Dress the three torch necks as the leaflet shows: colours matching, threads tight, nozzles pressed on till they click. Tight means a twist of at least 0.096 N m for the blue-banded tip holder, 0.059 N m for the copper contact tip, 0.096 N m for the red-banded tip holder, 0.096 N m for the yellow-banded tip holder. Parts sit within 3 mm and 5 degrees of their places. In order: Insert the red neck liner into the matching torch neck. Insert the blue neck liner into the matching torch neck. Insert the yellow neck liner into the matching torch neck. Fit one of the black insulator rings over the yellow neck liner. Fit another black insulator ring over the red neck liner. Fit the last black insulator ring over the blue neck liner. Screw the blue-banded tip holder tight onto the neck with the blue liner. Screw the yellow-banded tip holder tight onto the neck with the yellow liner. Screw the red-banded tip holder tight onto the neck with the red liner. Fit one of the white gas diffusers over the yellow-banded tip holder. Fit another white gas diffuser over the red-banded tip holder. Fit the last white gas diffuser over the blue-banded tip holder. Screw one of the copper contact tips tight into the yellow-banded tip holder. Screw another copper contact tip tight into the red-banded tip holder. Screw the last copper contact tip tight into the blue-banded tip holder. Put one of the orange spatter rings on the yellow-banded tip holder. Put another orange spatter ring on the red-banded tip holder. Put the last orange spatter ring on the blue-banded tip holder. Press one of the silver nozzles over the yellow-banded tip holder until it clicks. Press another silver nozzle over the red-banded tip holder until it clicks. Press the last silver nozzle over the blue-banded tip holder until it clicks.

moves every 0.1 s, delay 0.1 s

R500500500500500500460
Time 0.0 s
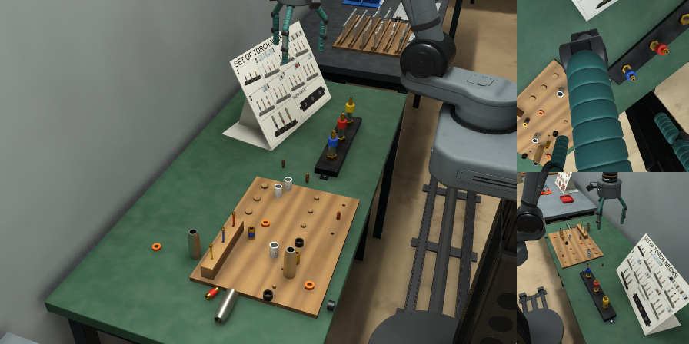C535 R529635581501600499536500593128e579553552

R496505492500498500460
R491513478500495500460
R484521464500491500460
R480527455500489500460
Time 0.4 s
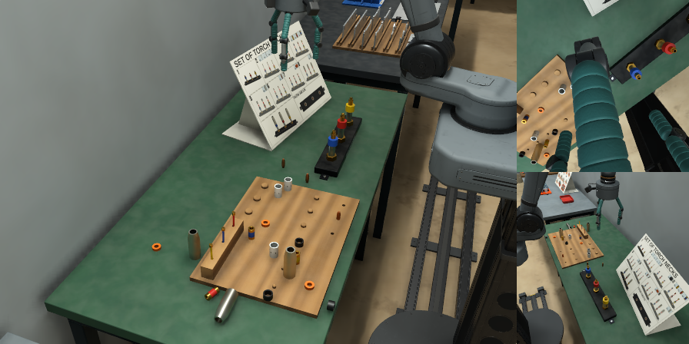C535 R525640572501600499528501596108e577553549

R478530451500488501460
R478531450500488501460
R479530451500488501460
R478530450500488501460
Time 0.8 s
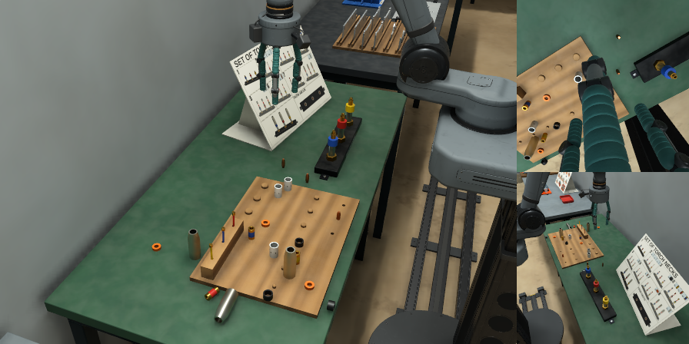C535 R516654551501600500511500599071e568555539

R478531450500487501460
R478531450500487501460
R478530450500488501468
R478530450500488501500
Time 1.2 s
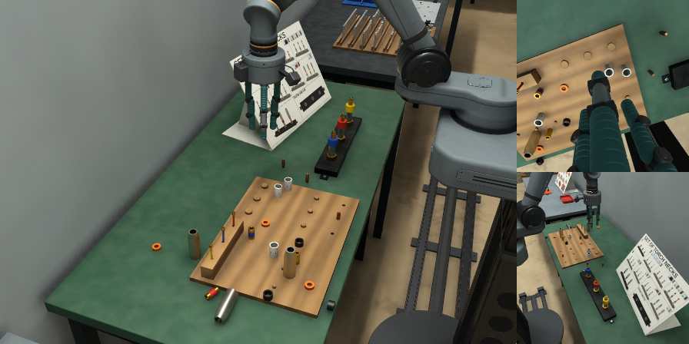C535 R506668529501600500492500600035e555561528

R478531450499488501500
R477531450499488501500
R477531451500488501500
R478531452500488501500
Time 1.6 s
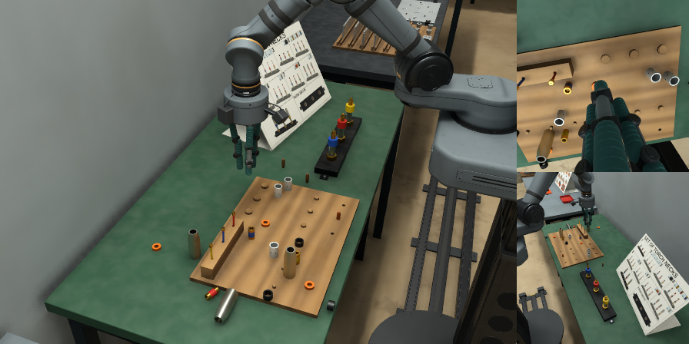C535 R497682507501600500474500596021e543571514

R482529460500490501500
R487526472499493502500
R492517486499496502500
R497506496
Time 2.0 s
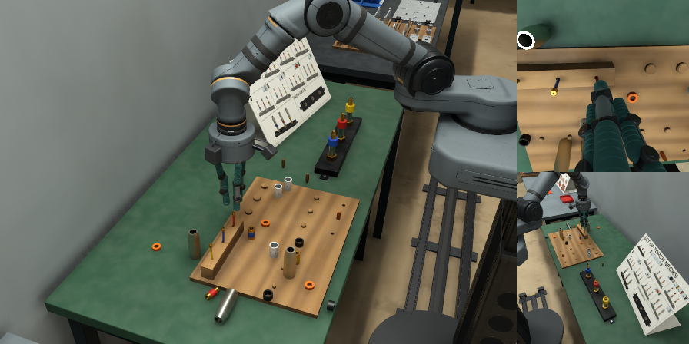C535 R492693494500600500463500593021e536581505

hold
hold
R499501500
R500506501
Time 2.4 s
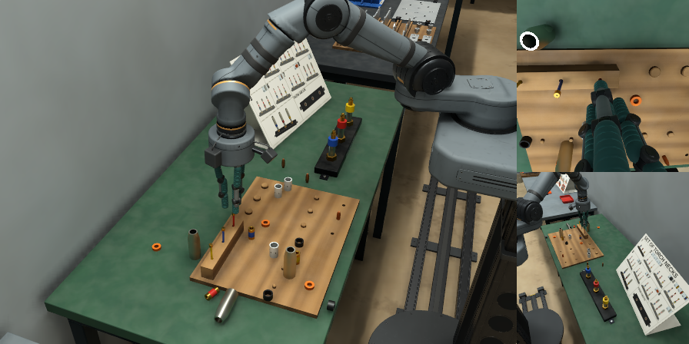C535 R491693493500600500463500593021e536581505

R501511501
R501513501
R501512500
R500507500
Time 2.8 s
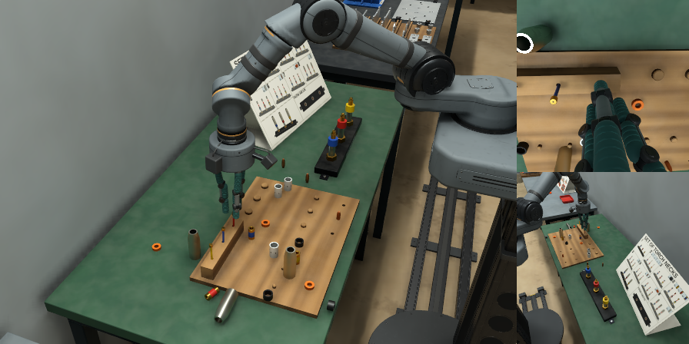C535 R492698494500600500463500593021e534584505

R500502500500500500479
hold
hold
hold
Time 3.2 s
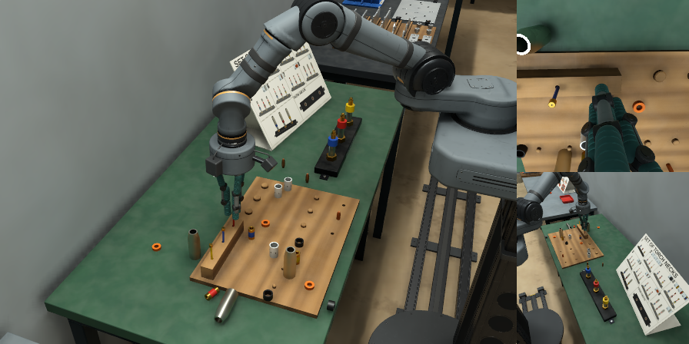C535 R492699494500600500463500593008e534585505

hold
hold
hold
hold
R500484500
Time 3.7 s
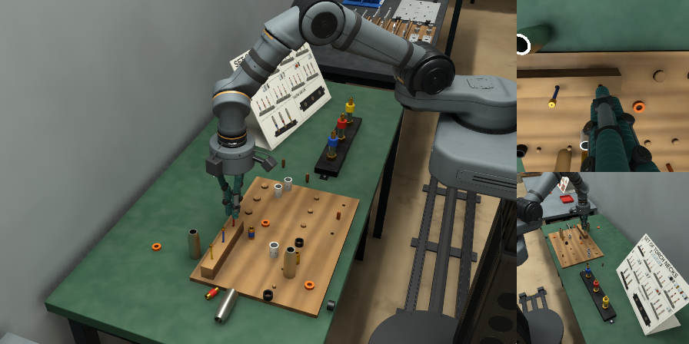C535 R492699494500600500463500593007e534585505

R500466500
R500449500
R503441503
R513448517
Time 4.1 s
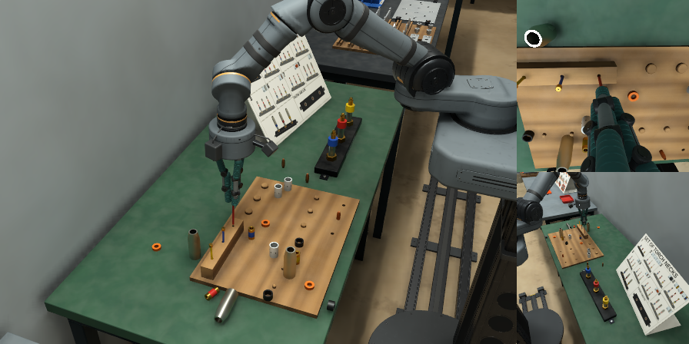C535 R492682494499600500463500593007e542573507

R524461533
R533478546
R538492553
R539499554
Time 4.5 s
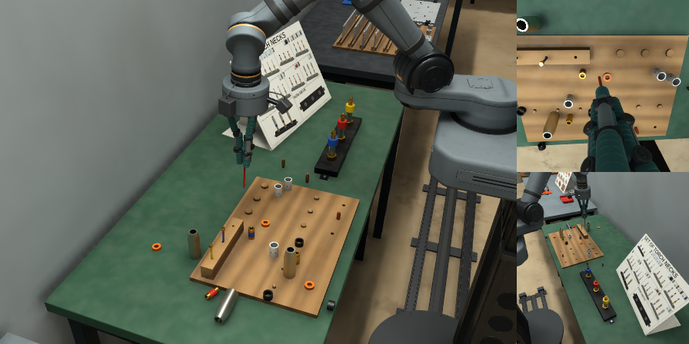C535 R503667509498600500463500593007e555561519

R539500553
R539500553
R540499554
R540499554
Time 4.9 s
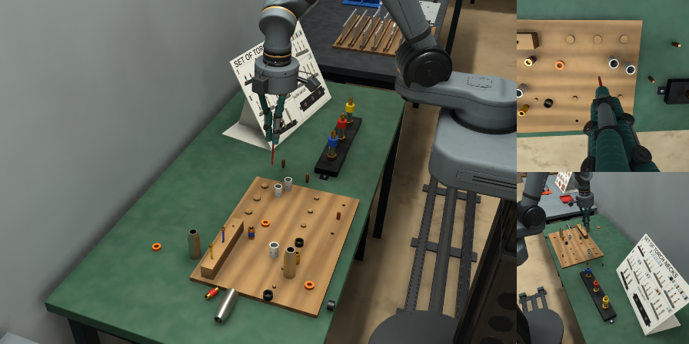C535 R520667533499600499463500593007e568554534

R540500554
R539500553
R538499553501500499500
R539499553
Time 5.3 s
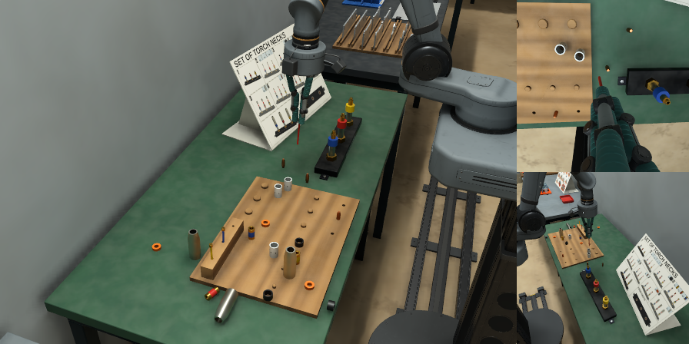C535 R537667556499600499463500593007e580551547

R539499553
R539499553
R539499553
R539500553
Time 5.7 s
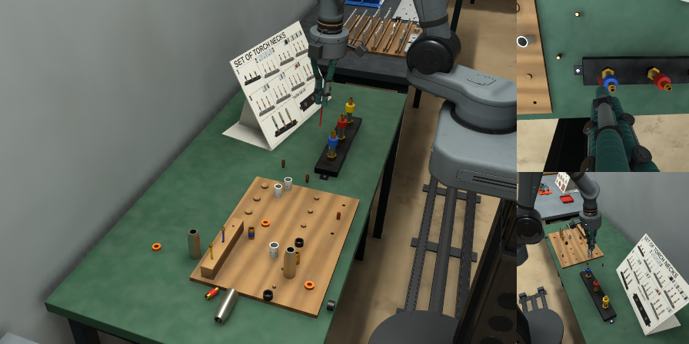C535 R554666580499600499462500593007e592551559

R537502551
R530506541
R521509529
R510506514
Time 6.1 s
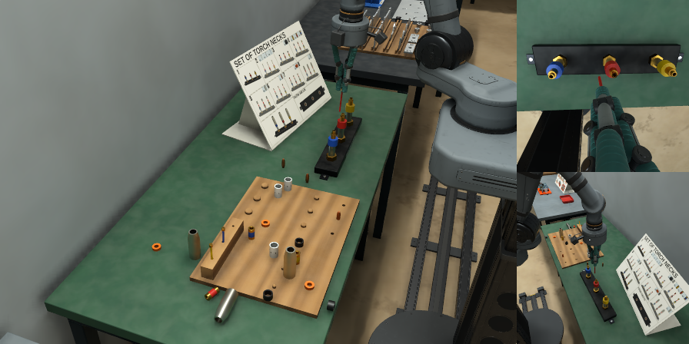C535 R569668600499600499462501593007e598553571

hold
hold
hold
R499505501500500499500
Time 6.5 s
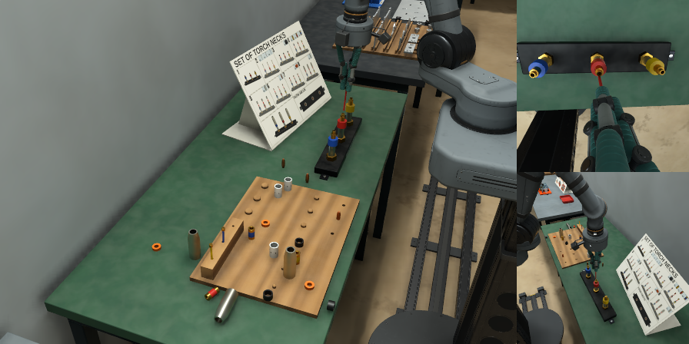C535 R570669602499600500462500593007e598553571

R499509502
R498509501
R499506500
R500503500
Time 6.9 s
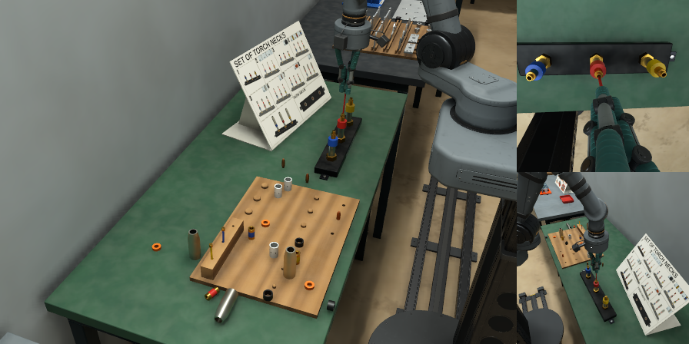C535 R570672602500600500463501593007e596554573

R500501500
hold
hold
R500511500
R500522500
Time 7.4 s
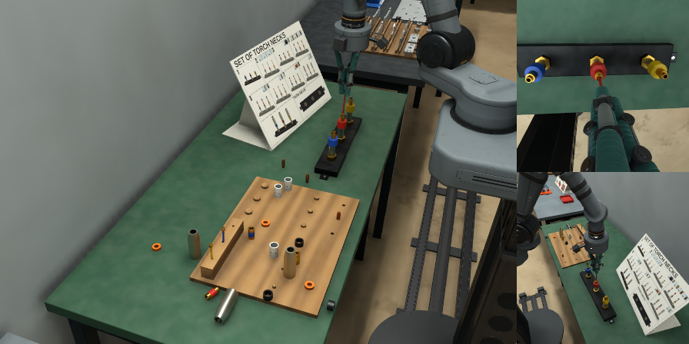C535 R570673602500600500462500593007e595555574

R500528500
R499527500
R500524500
R500520500
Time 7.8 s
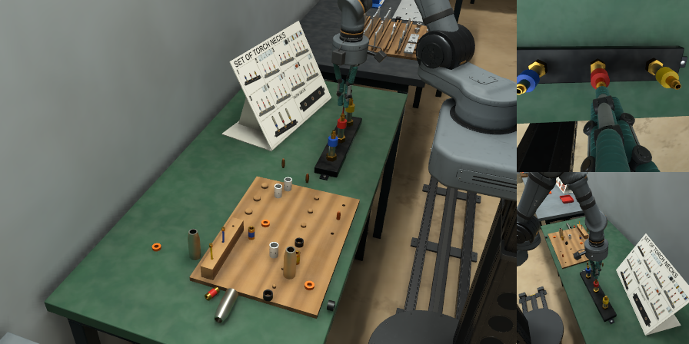C535 R570685602501600499462501593007e589561581

R500511500
R500503500500500500510
R500500500500500500509
hold
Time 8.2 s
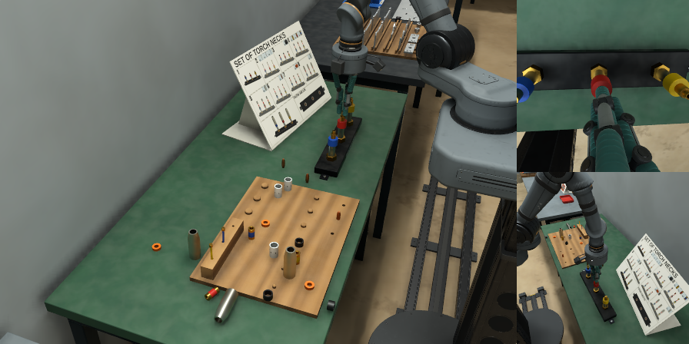C535 R570689602501600500463501593011e587562583

hold
hold
hold
R500484500500500500505
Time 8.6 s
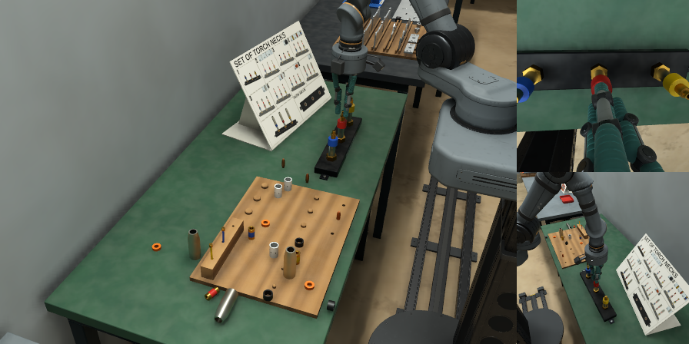C535 R570689602500600500463500593016e587562583

R497469496
R485473477
R471486456
R463497446
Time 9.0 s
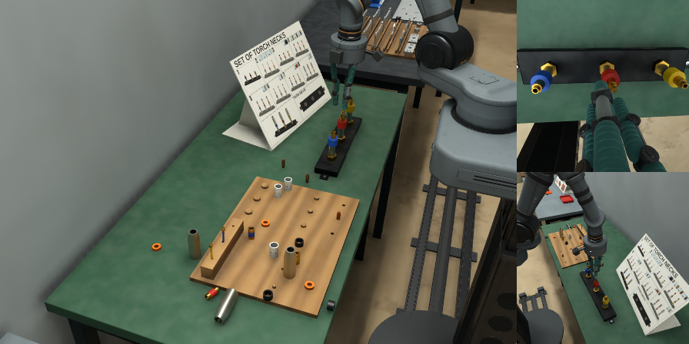C535 R564679593500600500463500593021e588556571

R462503445
R464505446
R464505446
R464505446499500501500
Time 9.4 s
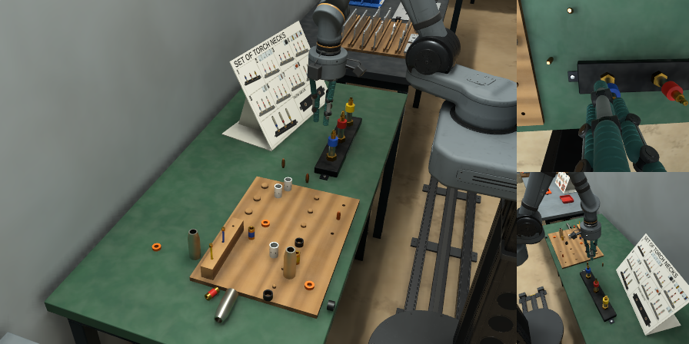C535 R547681569501600500463500593021e574556556

R463505445
R463504446
R463504446
R464505445
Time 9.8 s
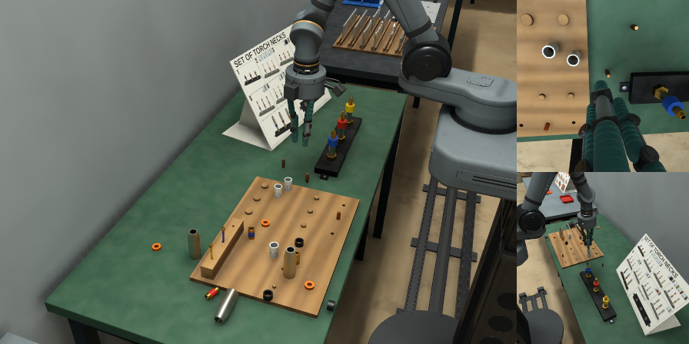C535 R531683545501600500463500593021e561559540

R464505446
R464504446
R464504446
R463505446
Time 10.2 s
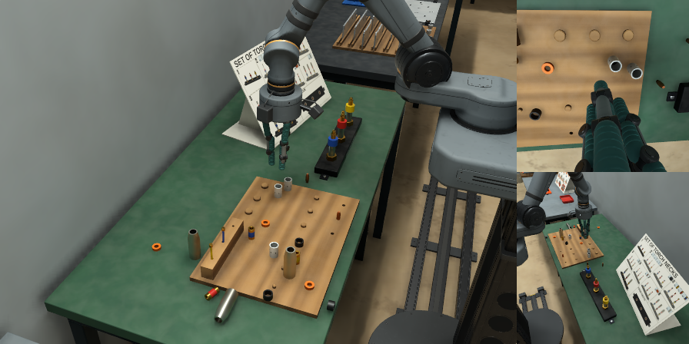C535 R515685521501600501463500593021e551564523

R463505446
R463504446
R463504447
R464506447
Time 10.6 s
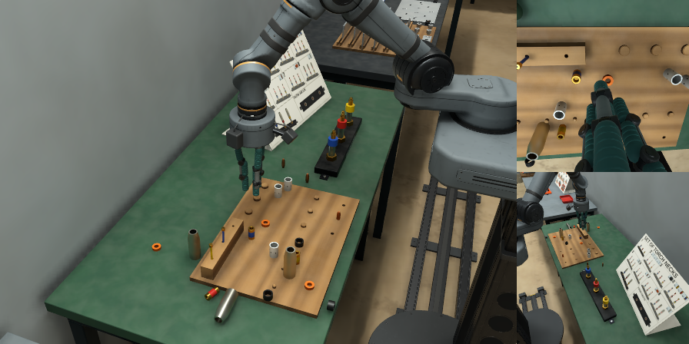C535 R499687497501600501463500593021e541574507

R466507449
R472510459
R480511472
R489507487
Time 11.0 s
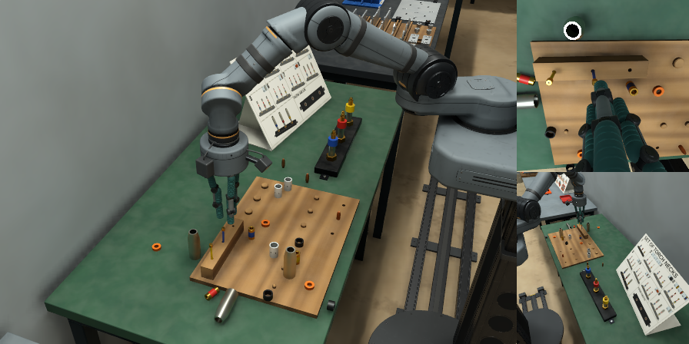C535 R487691478502600501463500593021e534586494

hold
hold
hold
R512497510
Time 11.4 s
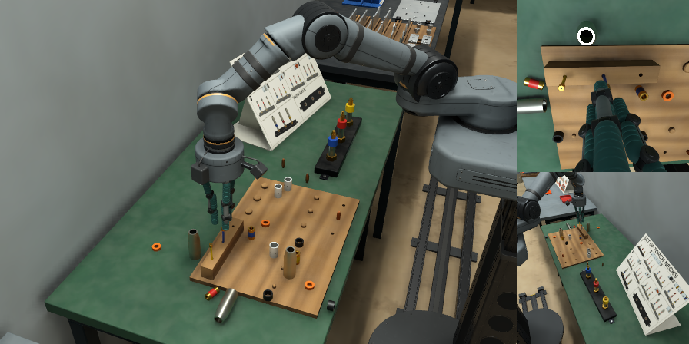C535 R487692478500600500463500593021e534587494

R526494520
R539493530
R545496534
R539503529
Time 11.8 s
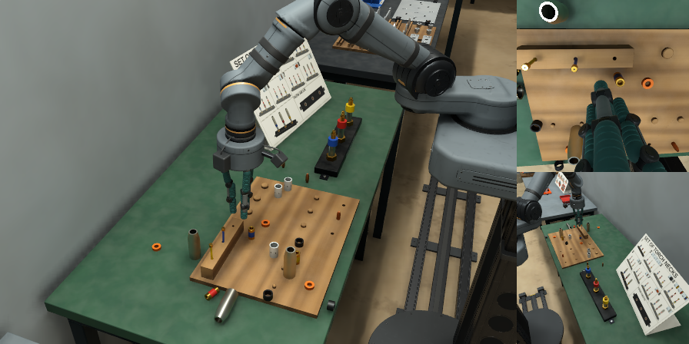C535 R502690489499600500463500593021e542574502

R527508520
R514507509
hold
R501500500
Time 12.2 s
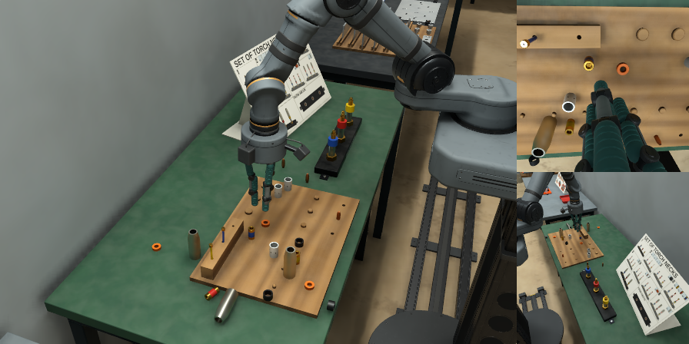C535 R509692495500600500463500593021e544571505

hold
R501499501
R507496506
R515494511
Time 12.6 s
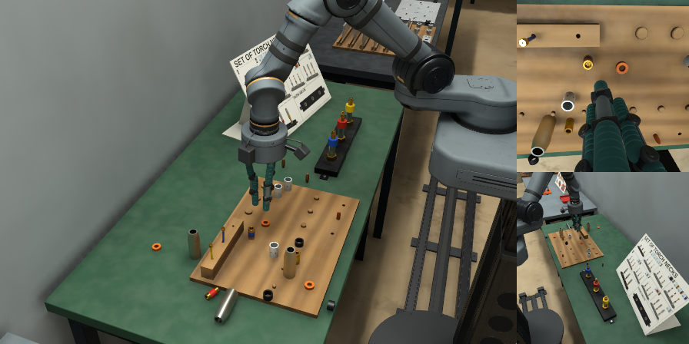C535 R510691496500600500463500593021e545570506

R517499512
R513505509
R507505505
R502502501
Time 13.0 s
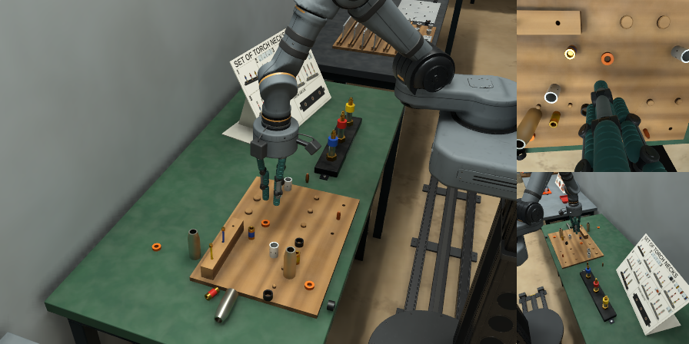C535 R516692500500600500463500593021e547568509

hold
R500500500
R498500499
R489498493
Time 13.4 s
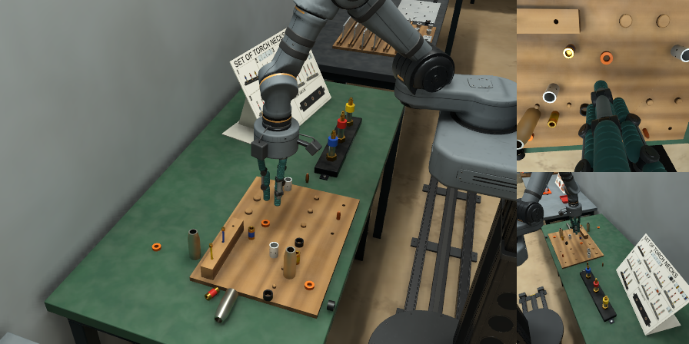C535 R516692500500600500463500593021e547568509

R478495485
R466495477
R457497471
R455499470500500500500
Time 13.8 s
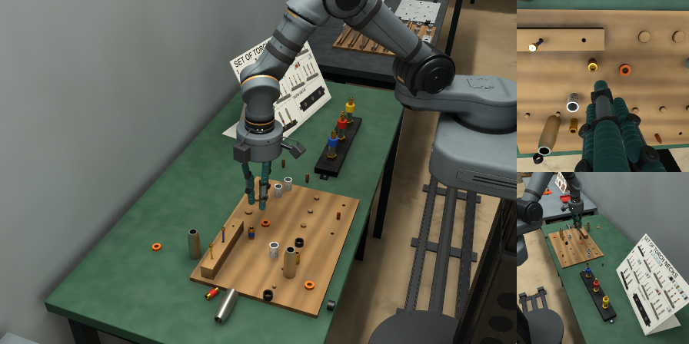C535 R502690490501600500463500593021e541574503

R457500471
R466504477
R477507485
R488505493
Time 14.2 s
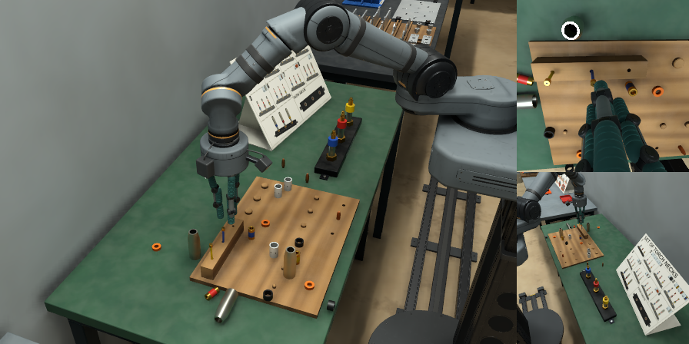C535 R487692480502600500463500593021e534586496

hold
R499500500
hold
R500502499
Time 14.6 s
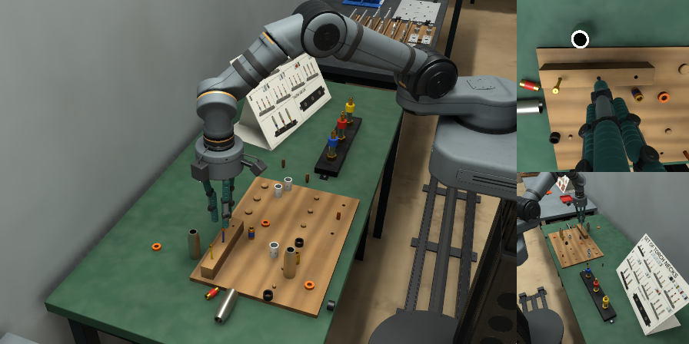C535 R486692480501600500463500593021e534587495

R500507500
R500513500
R499515500
R499513500
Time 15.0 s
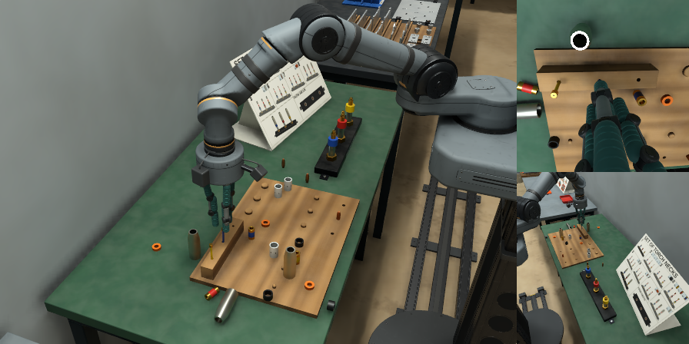C535 R486697480501600500463500593021e532590495

R500507500
R500502500500500500479
R500500500
hold
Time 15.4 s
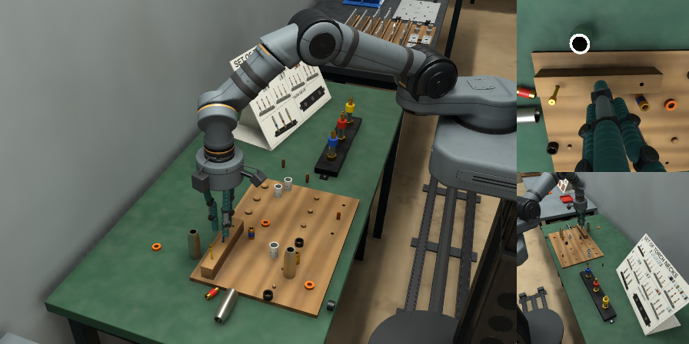C535 R486699480501600500463500593016e532591495

hold
hold
hold
hold
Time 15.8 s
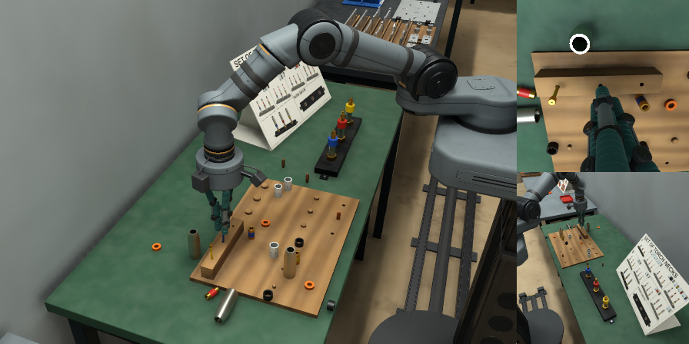C535 R486699480501600500463500593007e532591495

hold
R500483500
R500465500
R501448501
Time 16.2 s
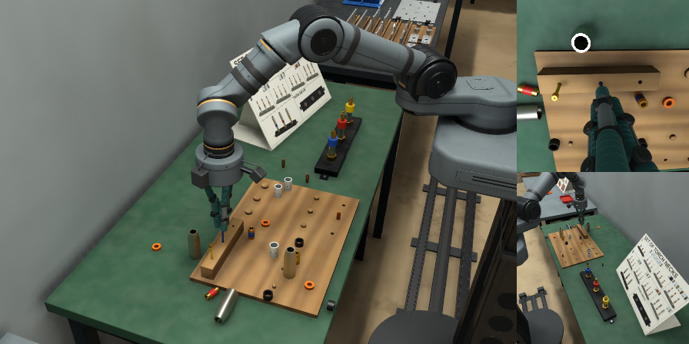C535 R486691480500600500463500593007e534586495

R504441504
R514448518
R526462534
R535478547
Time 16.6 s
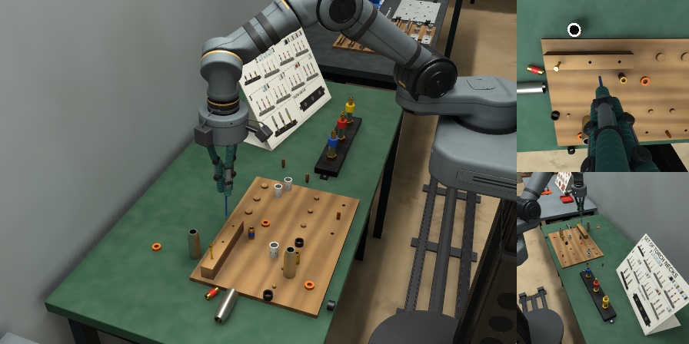C535 R492669487499600500462500593007e544571502

R541492553
R542499554
R541500553
R542499553
